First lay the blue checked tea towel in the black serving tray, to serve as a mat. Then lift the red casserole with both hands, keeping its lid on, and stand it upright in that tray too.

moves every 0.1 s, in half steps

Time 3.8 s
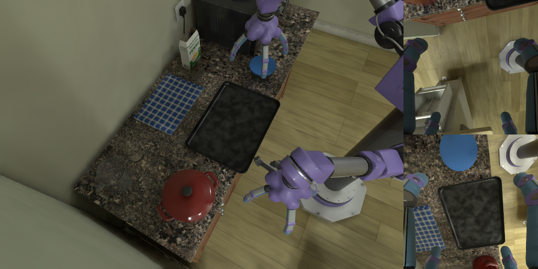C562 R543701443500600500509500400196t500390679i609500679m500609679r391500679 L549719300500600500491500600196t500610679i610500679m500390679r390500679

Rt500501500m500498500r502500500
Rt500508502m500490502r510500502
Rt500515504m500482505r524500506
Rt500515504m500482504r524500505
Rt500513502m500485502r524500504
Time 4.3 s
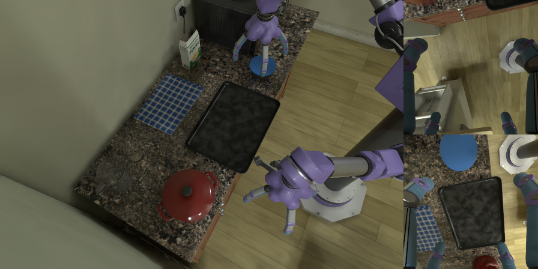C562 R543701443500600500509500400172t500403682i609500679m500595683r409500684 L549719300500600500491500600196t500610679i610500679m500390679r390500679

Rt500509501m500490501r524500502
Rt500508500m500491500r524500501
Rt500508499m500492499r524500499
Rt500508499m500493499r523500498
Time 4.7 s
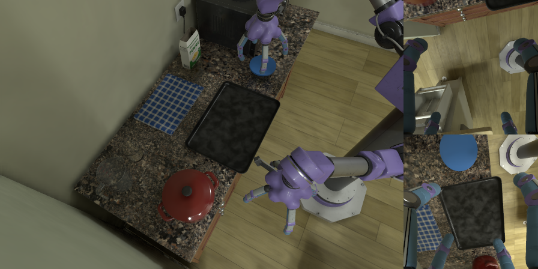C562 R543701443500600500509500400147t500415683i609500679m500582683r437500685 L549719300500600500491500600196t500610679i610500679m500390679r390500679

Rt500509498m500493498r523500496
Rt500511498m500493498r522500495
Rt500512497m500493498r522500493
Rm500493498r521500492
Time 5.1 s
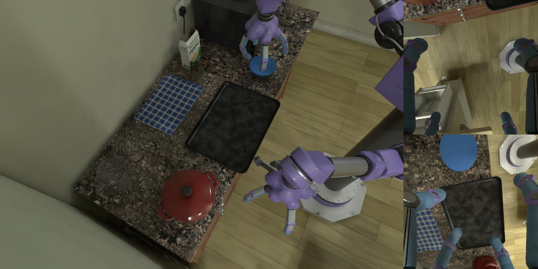C562 R543701443500600500509500400125t500428680i609500679m500573681r464500680 L549719300500600500491500600196t500610679i610500679m500390679r390500679

Rm500494498r521500491
R494502500498500501500r520500490
R472508497495504504500r519500489
R446518494488506508500r518500488
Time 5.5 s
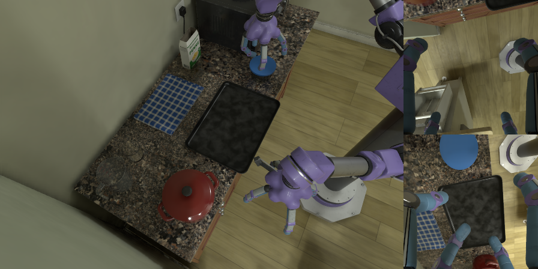C562 R540702443499600498508498400116t500432679i609500679m500567679r489500669 L549719300500600500491500600196t500610679i610500679m500390679r390500679

R418530488479510514500r517500486
R398542483472512518500r516500487
R392552476466514518500r514500488
R396558471462514519500r512500490
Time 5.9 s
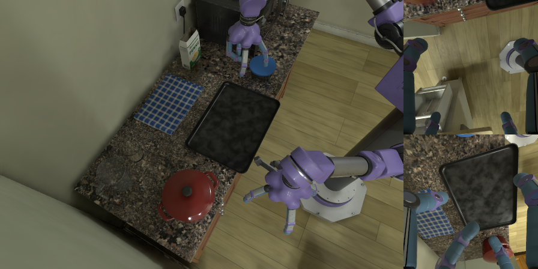C562 R521710439489597480501480402115t500432679i609500679m500567679r508500653 L549719300500600500491500600196t500610679i610500679m500390679r390500679

R407562466460516520500r512500490
R418566459455516519500r509500492
R429570453451518518500
R440568455449520518500
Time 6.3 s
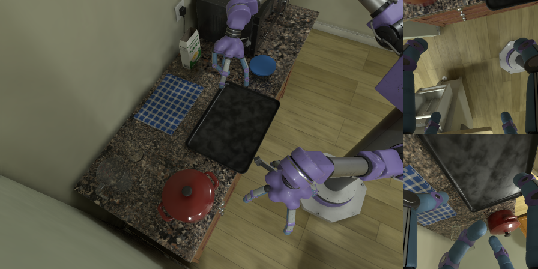C562 R503723429474585454494451413115t500432679i609500679m500567679r520500643 L549719300500600500491500600196t500610679i610500679m500390679r390500679

R456560460450522516500
R467550464452524513500
R475540472458524512500
R482530480463524510500
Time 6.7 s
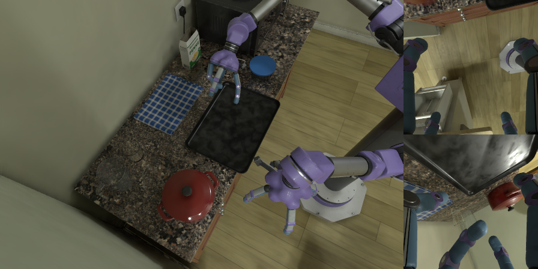C562 R495733422458564435487425435115t500432679i609500679m500567679r520500643 L549719300500600500491500600196t500610679i610500679m500390679r390500679

R488522487469524507500
R490520488471522506500
R491518490472522506500
R491516496476520505500
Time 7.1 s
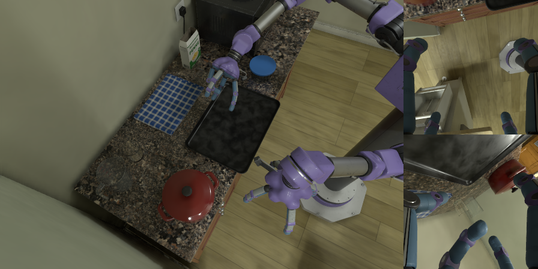C562 R492737419445547431482413455115t500432679i609500679m500567679r520500643 L549719300500600500491500600196t500610679i610500679m500390679r390500679

R490510501482520501500
R490506501484520500500
R492506500484518502500
R495508504484518502500
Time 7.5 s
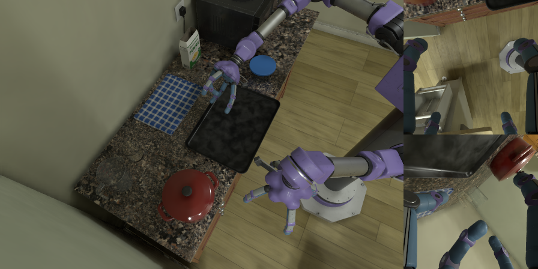C562 R489739419435538434477408469115t500432679i609500679m500567679r520500643 L549719300500600500491500600196t500610679i610500679m500390679r390500679

R493508506484520500500
R491508511481526497500
R483506519476536496500
R476508525475544492500
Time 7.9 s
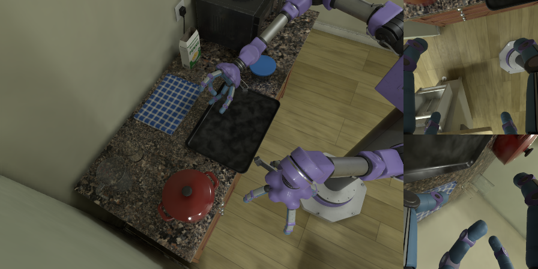C562 R487740423423530443472405488115t500432679i609500679m500567679r520500643 L549719300500600500491500600196t500610679i610500679m500390679r390500679

R470510527476546490500
R461510530477548484500
R455516533475550476500
R445518534474550468500
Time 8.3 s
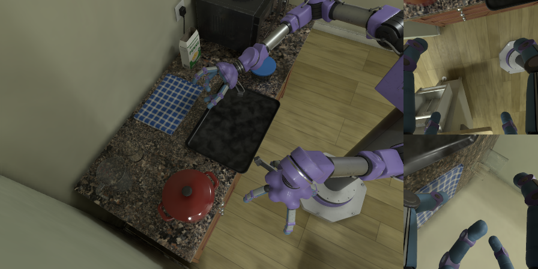C562 R480740430412529462465407510115t500432679i609500679m500567679r520500643 L549719300500600500491500600196t500610679i610500679m500390679r390500679

R435514535476546465500
R431506534480536466500
R432502531485528467500
R435502528485524467500
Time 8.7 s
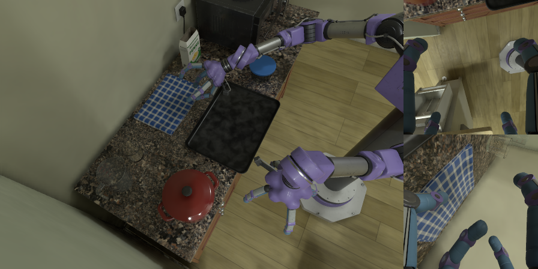C562 R466743437414547480449421534115t500432679i609500679m500567679r520500643 L549719300500600500491500600196t500610679i610500679m500390679r390500679

R442506522484520465500
R452508515483514461500
R461510511484510459500
R465514508485510461500
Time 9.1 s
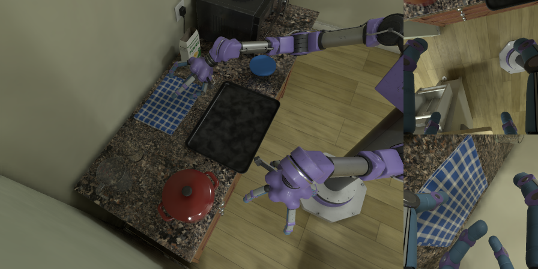C562 R456745441428567481434443549115t500432679i609500679m500567679r520500643 L549719300500600500491500600196t500610679i610500679m500390679r390500679

R464520506486508466500
R466526503487508468500
R468532498490506472500
R472546487492504479500
